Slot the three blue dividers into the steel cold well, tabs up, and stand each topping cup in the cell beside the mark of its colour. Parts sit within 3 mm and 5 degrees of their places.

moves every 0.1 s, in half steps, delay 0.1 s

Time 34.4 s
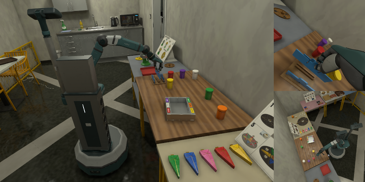C530 R543641591500600500599500514000t515541624i522553625m504554625e430565571

R502462500
R500468500
R500476498
hold
R500496500
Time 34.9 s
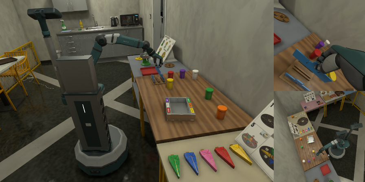C530 R543634591500600500599500514000t515541624i522553625m504554625e429564571

R500500500
R500500500500500500500
hold
B494500500
B484500500
B472500500
B462500500
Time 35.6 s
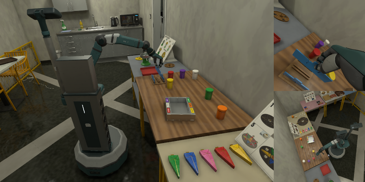C530 R542634586500600500599500514000t515541624i522553625m504554625e428564564

B453500500
B445500500
B439500500
B435500500
B434500500
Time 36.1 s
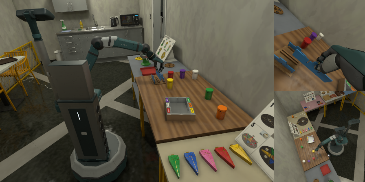C530 R540634558500600500599500514000t515541624i522553625m504554625e426564534

B435500500
B437500500
B442500500
B449500500
B457500500
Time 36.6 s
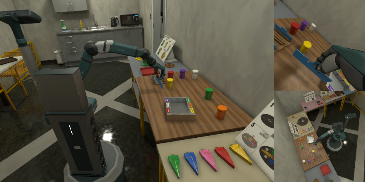C530 R537634522500600500599500514000t515541624i522553625m504554625e424564502

B466500500
B477500500
B489500500
hold
hold
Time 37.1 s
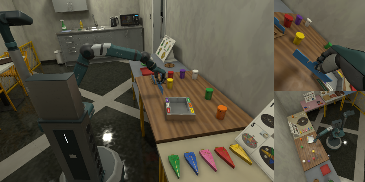C530 R537634511500600500599500514000t515541624i522553625m504554625e423564491

Rt503522490i498486494
hold
hold
hold
hold
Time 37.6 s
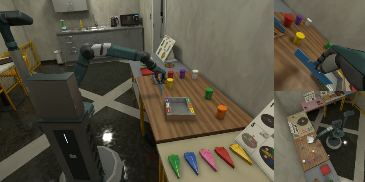C530 R537634511500600500599500514000t516542624i519554625m504553625e423564491

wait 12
Rt502521491
hold
hold
B494500500
B480500500
B465500500
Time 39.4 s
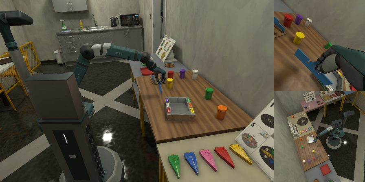C530 R536634506500600500599500514000t516542624i519554625m504553625e423564488

B454500500
B451500500
B456500501
B468500501
B484500500
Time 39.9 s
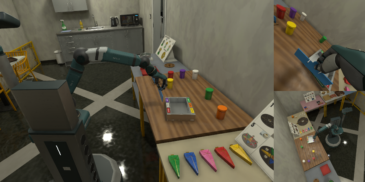C530 R535634485500600500599500514000t515542624i519554625m504553625e421564465

hold
hold
hold
hold
hold
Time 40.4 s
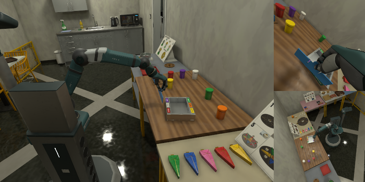C530 R535634484500600500599500514000t516542624i519554625m504553625e421564464

R515500492500502500500
R531500484500504498500t501521491i500485493
R548502476501506496500
R557502470501506496500
R562500469501508496500
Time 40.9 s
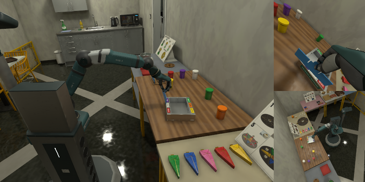C530 R544634480501600500599498510000t515541624i518554625m504553625e428569463

R563500471501506496500
R562500469501506496500
R562500469501506494500
R555514473501506496500
R545528475501504496500
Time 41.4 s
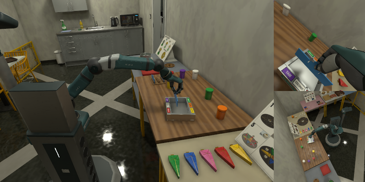C530 R561635472505600501600495504000t515541624i518554625m504553625e441580462

R527534483
R508532492
R500520498500500498500
hold
hold
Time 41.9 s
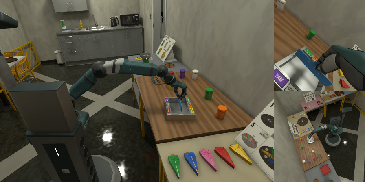C530 R564642470506600501600494503000t515541624i518554625m504553625e444583461

R500498500t500521491i502484493
hold
R500500500
R498502500i499487495
R496504501
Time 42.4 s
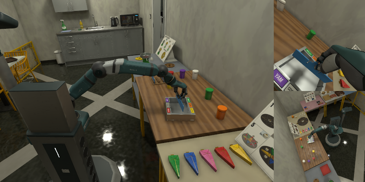C530 R564642470506600501600494503000t515541624i522553625m504553625e444583461

R496504501
R498506500
R498506500
R498506500
hold
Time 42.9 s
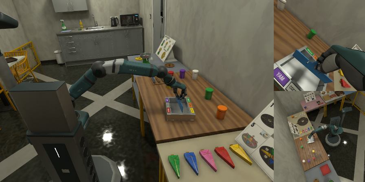C530 R563643470506600501600494504000t515541624i521553625m504553625e444583461

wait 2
Rt500517493i499490496m500493497
Rt500514494i499492496m500494497
Rt500512496i500493497m500495498
Rt499511496
Rt499510497i500494498m500496498
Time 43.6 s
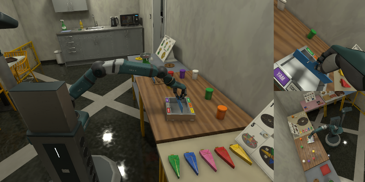C530 R563644470506600501600494504000t515540624i521554625m504554626e444583461

Rt499509497i499495498
hold
Rt500508497
Rm501497498
Ri500495498
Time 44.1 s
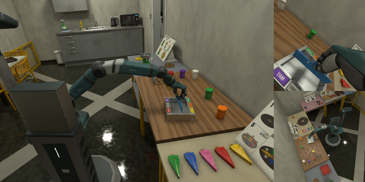C530 R563644470506600501600494504000t515540624i521554625m504553625e444583461

Ri500496499
hold
Rt499507498
hold
hold
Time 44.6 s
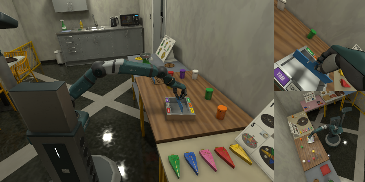C530 R563644470506600501600494504000t515540624i521554625m504554625e444583461

hold
hold
hold
hold
hold
hold
hold
Rt500508497
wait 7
R500496498
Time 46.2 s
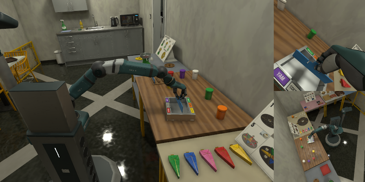C530 R563644470506600501600494504000t515540624i521554625m504554625e444583461

R500490498t501507498i500495498
R500486500
R500488502
hold
R498498500
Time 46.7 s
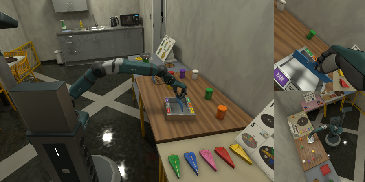C530 R563641470506600501600494504000t515540624i522554625m504554625e443582461

hold
hold
B501500500
B510500500
B524500500
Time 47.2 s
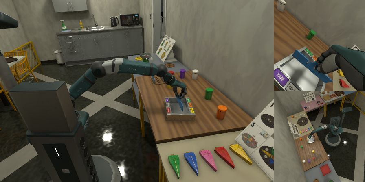C530 R563641471506600501600494503000t515540624i522554625m504554625e443582462

B536500500
B539500499
B531500499
B515500499
hold
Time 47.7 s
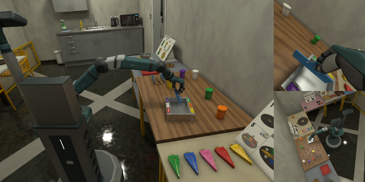C530 R565641487506600501600494503000t515540624i522554625m504554625e445582478

hold
hold
hold
hold
R499498486500502500500
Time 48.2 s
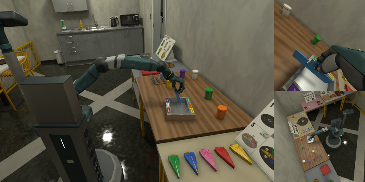C530 R565641486506600501600494503000t515540624i522554625m504554625e445582478

R497498470500506500500
R498498455500508500500
R498498447500508500500
R499498443500510500500
R497500443500510500500
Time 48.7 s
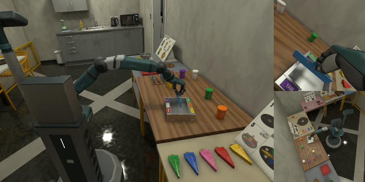C530 R564641477506600501600494498000t515540624i522554625m504554625e444581474

R499508459500506500500
R499514478500504500500
hold
R499502496
R500500498
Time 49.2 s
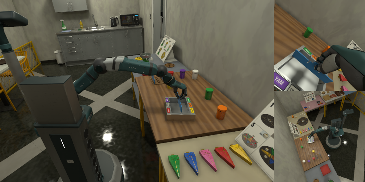C530 R564643469506600501600494493000t515540624i522554625m504554625e444581472

hold
hold
R500502500t501508497m500497499
R498504500
R498506500
R500508500
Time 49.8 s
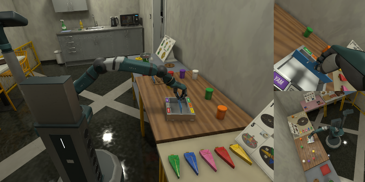C530 R564644469506600501600494493000t516540624i522554625m504554625e444581472

R500510500
R500510498
R500508498
R500506500
R500504500
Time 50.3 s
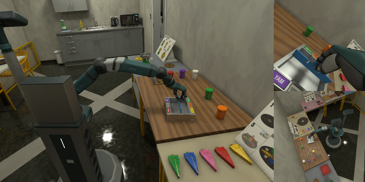C530 R564646469506600501600494493000t516540624i522554625m504554625e444582472

hold
hold
hold
R500502500
R500506500
R499512502
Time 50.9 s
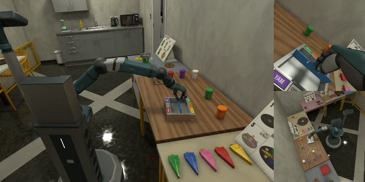C530 R564647469506600501600494493000t516540624i522554625m504554625e444582472

R499512502
R500512500
R500514500
R498514500
R498514500
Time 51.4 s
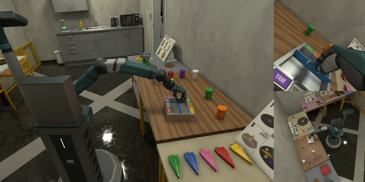C530 R564650469506600501600494493000t516540624i522554625m504554625e445582472

R500514500
R502514500
R500514500
R500512500
R500510500
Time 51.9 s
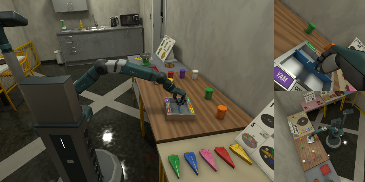C530 R564654469506600501600494493000t516540624i522554625m504554625e446583472

R500508500
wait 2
Rt501504499i499498499m500498499
Rt500500501i500500501m500500501
Rt500498500i500502500m500502500
Rt500496500i501504500m500504500
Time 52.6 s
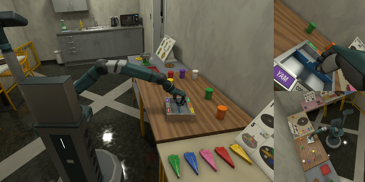C530 R564655469506600501600494493001t516539625i521555626m504554626e446583472

Rt500489499i500511499m500512500
Rm500510500
Rt500493500
Ri500502500
hold
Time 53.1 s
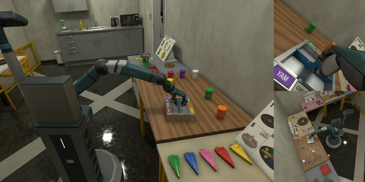C530 R564656469506600501600494493023t516528624i521565625m504566625e446584472

hold
R500480502
R499458502
R498440499
R497432495498498499500
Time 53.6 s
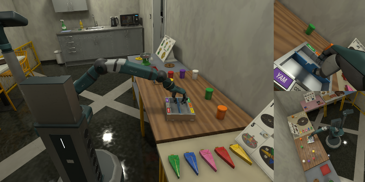C530 R563648469506600501600494493023t516528624i522565625m504566625e444582472

R482436486494496499500
R465446475492494500500
R452468462487492499500
R446488453485490499500
R443498452484490500500
